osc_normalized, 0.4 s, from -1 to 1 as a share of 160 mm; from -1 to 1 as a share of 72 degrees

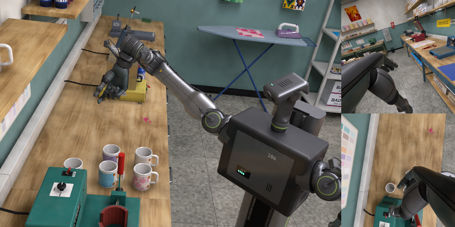R 477 -592 397, 79 4 -61, -55 -39 -74, 37, tips 18 18 148, 18 93 149, 7 52 88, -12 48 78, -25 46 70. L 431 408 381, 43 -5 -90, -61 -75 -25, 114, tips 18 13 147, 25 -124 148, 5 -124 149, -15 -125 145, -33 -123 122. Camera 1293 464 1102, -67 -55 -49, -68 72 12

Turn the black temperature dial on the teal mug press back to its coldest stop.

[0.209, 0.134, -0.318, 0.308, 0.004, -0.281, 0.32, 0.000, 0.000, 0.000, 0.000, 0.000, 0.000, 0.000, -0.007, 0.000, 0.000, 0.000, 0.000, 0.000, 0.000, 0.000, 0.011, -0.009, -0.001, 0.000, 0.000, 0.000, -1.00, 0.000, 0.000, 0.000, 0.000, 0.000, 0.000, 0.000, 0.000, 0.000, 0.000, 0.000, 0.000, 0.000, 0.000, 0.000]
